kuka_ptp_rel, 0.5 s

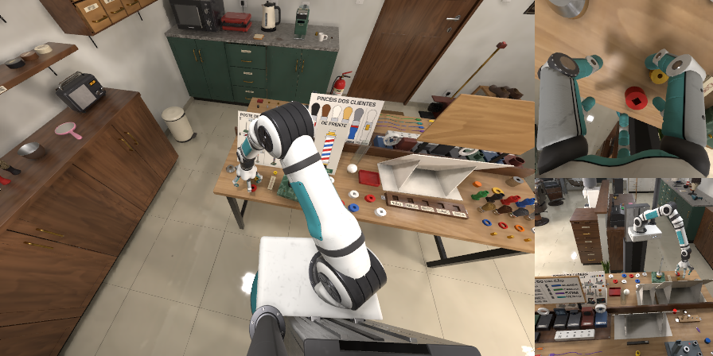R joints -33 49 98 5 25 157, 536 321 49, 8 9 -99, -61 -78 -12, 102, tips 0 -59 146, 56 -18 147, 35 48 146, -34 48 146, -56 -18 147. Torso joints 755. Base. Camera 12 191 888, 54 2 -84, 3 -100 0

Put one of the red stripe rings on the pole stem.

PTP_REL {A1 -0.06, A2 3.56, A3 -1.53, A4 0.97, A5 -1.94, A6 -1.28}
GRIP(102.9)
